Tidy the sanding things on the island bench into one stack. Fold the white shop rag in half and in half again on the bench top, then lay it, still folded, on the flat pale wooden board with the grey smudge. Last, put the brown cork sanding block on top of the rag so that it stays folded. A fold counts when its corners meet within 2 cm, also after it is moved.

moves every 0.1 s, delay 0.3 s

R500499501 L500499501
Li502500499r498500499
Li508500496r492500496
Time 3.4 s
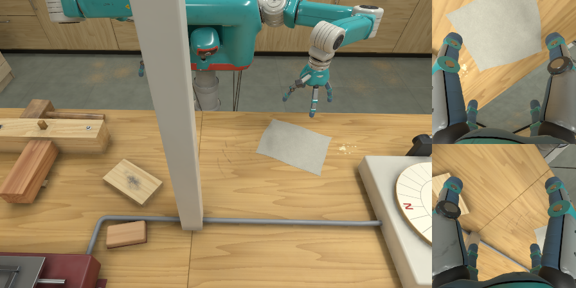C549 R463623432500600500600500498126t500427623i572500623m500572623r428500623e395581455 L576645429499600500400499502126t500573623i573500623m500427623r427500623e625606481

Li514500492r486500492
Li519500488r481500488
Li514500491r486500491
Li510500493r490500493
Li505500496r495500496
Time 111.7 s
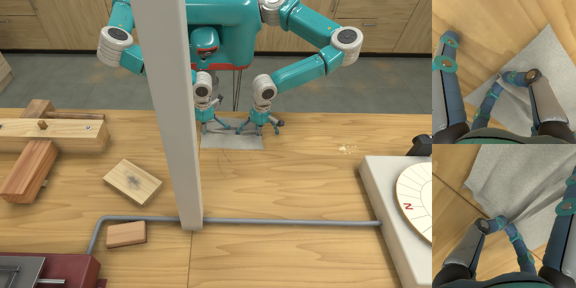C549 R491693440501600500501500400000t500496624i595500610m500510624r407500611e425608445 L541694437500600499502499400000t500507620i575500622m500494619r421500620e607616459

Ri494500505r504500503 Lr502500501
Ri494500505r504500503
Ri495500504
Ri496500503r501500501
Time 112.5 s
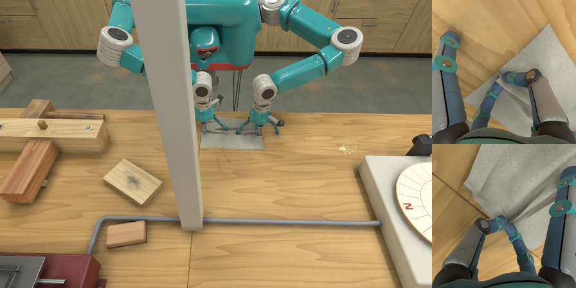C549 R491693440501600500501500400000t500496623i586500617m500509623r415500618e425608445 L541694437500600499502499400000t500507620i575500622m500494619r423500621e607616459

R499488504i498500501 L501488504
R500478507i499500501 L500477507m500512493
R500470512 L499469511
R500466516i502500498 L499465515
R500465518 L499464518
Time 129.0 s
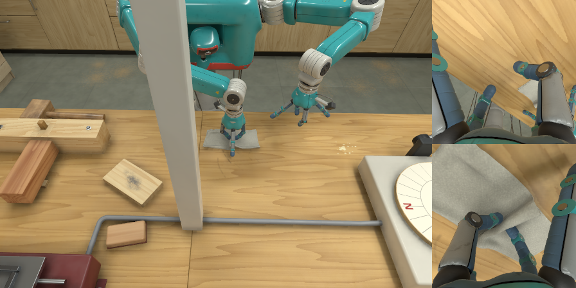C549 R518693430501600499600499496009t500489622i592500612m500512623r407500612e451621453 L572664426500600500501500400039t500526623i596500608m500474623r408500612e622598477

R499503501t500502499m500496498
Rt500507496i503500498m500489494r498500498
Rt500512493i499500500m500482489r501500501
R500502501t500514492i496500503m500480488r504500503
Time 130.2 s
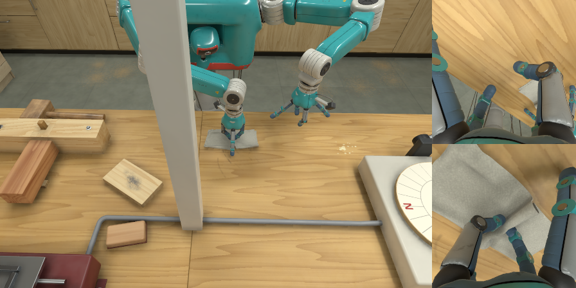C549 R518693430501600499600499496001t500493623i585500617m500508623r415500617e451621453 L572664426500600500501500400039t500526623i596500608m500474623r408500612e622598477

R500464500i498500501
R500460501
R500458501i497500501
R499457501e499475498
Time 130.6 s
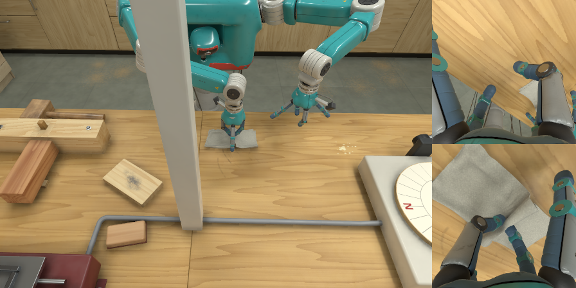C549 R518686430501600499600499496001t500494623i582500619m500508623r423500621e449617451 L572664426500600500501500400039t500526623i596500608m500474623r408500612e622598477

R491467501501500501500i498500501e490478497
R478484501i497500501
R468501501
R464516502
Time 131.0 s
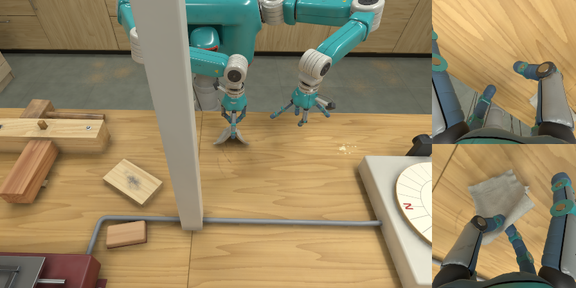C549 R517669430501600499600499497001t500494623i578500621m500508623r425500622e448608450 L572664426500600500501500400039t500526623i596500608m500474623r408500612e622599478

R466522502
R468524502
R468526502
R470527502
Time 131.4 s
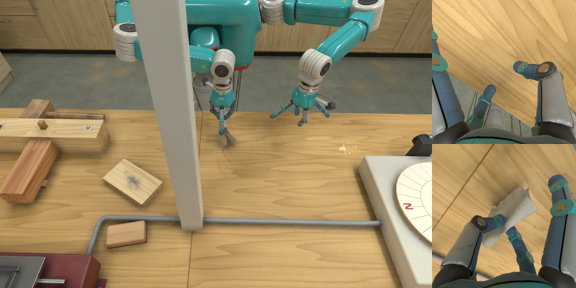C549 R506668431500600500600500497001t500494623i575500622m500508623r425500622e435606447 L572664426500600500501500400039t500526623i596500608m500474623r408500612e622598477

R473527502
R477525502e481510500
R481522502
R486516501
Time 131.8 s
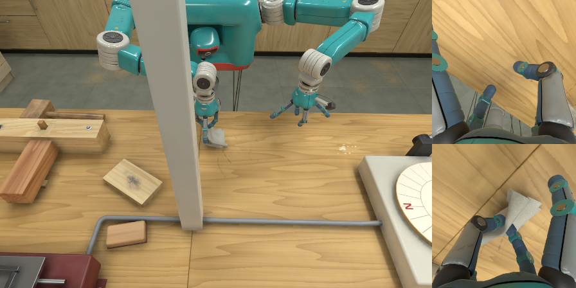C549 R492680431500600500600500497001t500494623i575500622m500508623r425500622e422612445 L572664426500600500501500400039t500526623i596500608m500474623r408500612e622598478

R491510501
R496503501
hold
hold
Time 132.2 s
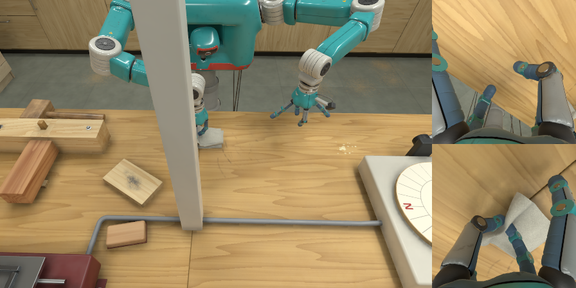C549 R484690432500600500600500497001t500494623i575500622m500508623r425500622e415616446 L572664426500600500501500400039t500526623i596500608m500474623r408500612e622598477

hold
R498499501m500481488r499500500
R496499501t500507495i506500498m500488492r495500498
R495499501t500494499i514500492m500503498r488500494
R495498500t500486500i515500491m500513500r484500491
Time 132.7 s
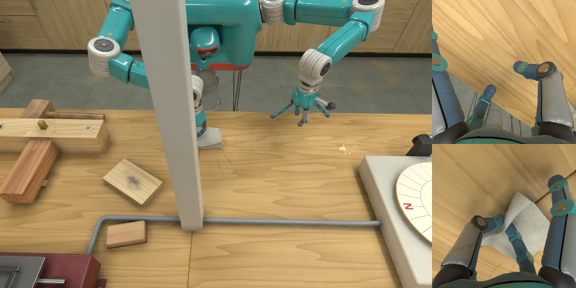C549 R483691432500600500600500497001t500494623i575500622m500508623r425500622e414617446 L572664426500600500501500400039t500526623i596500608m500474623r408500612e622598477

R495497500t500485501m500515501
R496496501i510500493r490500492
R497494501t500496500m500506501
R498490501t500501500m500500501
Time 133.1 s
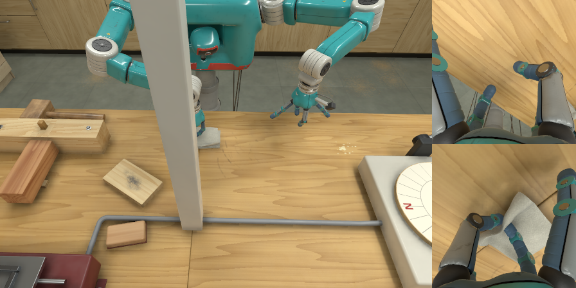C549 R481691432500600500600500497004t500491622i584500618m500508621r417500618e413616446 L572664426500600500501500400039t500526623i596500608m500474623r408500612e622598477

R497487501t500506498i501500499m500493498r497500498
R495486501t500503500i501500499m500497500r496500497
R495486501t500504499i499500500m500494498r497500497
R496488501t500498501i501500499m500501501r498500498
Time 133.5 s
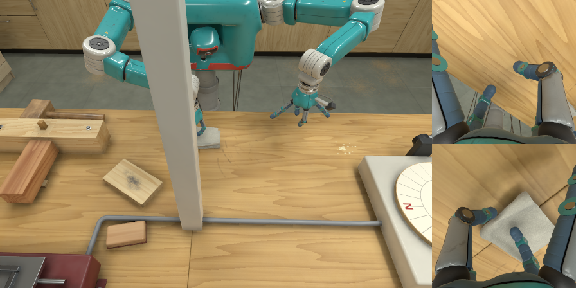C549 R480689432500600500600500497030t500478623i595500610m500521623r407500612e411615446 L572664426500600500501500400039t500526623i596500608m500474623r408500612e622598477

R498493501t500499501r498500498
R500497501r498500498
Rr497500497
Rm500501500
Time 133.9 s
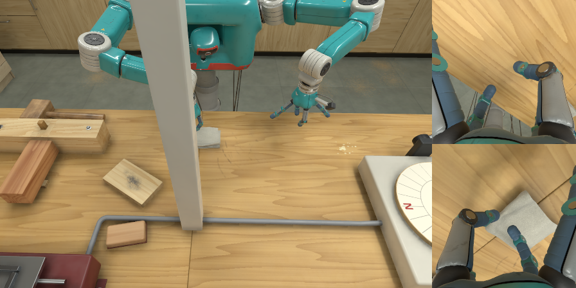C549 R478683432500600500600500497020t500483622i595500609m500516622r406500610e409612446 L572664426500600500501500400039t500526623i596500608m500474623r408500612e622598477

R500500500t500497500m500504500r498500498
R502505499
R505512498
R505517499
R504518499
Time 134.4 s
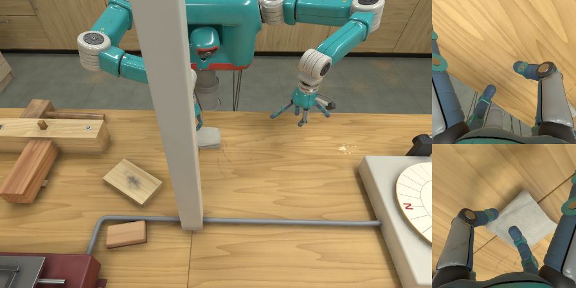C549 R478683432500600500600500497027t500480623i596500608m500520623r406500611e409612446 L572664426500600500501500400039t500526623i596500608m500474623r408500612e622598477

R502514500r498500498
R500509501
R500504501
Rr498500498
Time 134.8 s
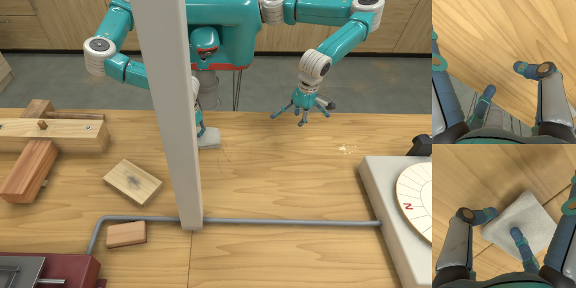C549 R480691431500600500600500497030t500478623i596500608m500522623r407500611e411616446 L572664426500600500501500400039t500526623i596500608m500474623r408500612e622598477

hold
Rr498500498
Rr496500496
R499500500
R499501500
R500502501
Rm500501501
hold
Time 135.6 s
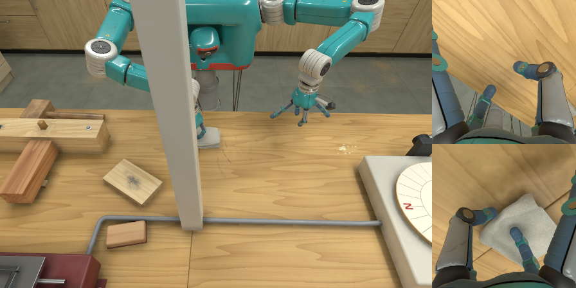C549 R480693431500600500600500497030t500478623i596500608m500521623r408500612e412618446 L572664426500600500501500400039t500526623i596500608m500474623r408500612e622598477

R499502501t500505500m500498501
R500502501m500497501
R501502501t500506500m500497501
R502502501t500506500m500497501
R502502501t500506500m500497501
R502502501t500506499m500497501
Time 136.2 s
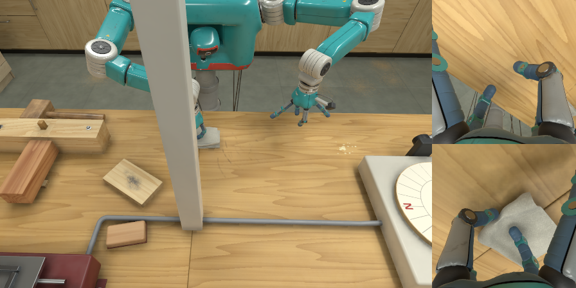C549 R480693431501600500600499497024t500482623i596500608m500519622r408500612e412619446 L572664426500600500501500400039t500526623i596500608m500474623r408500612e622598477

R502502501t500506499m500498501
R502502500t500506499m500498501
R502502500t500505500m500498502
R503502501t500505500m500498502
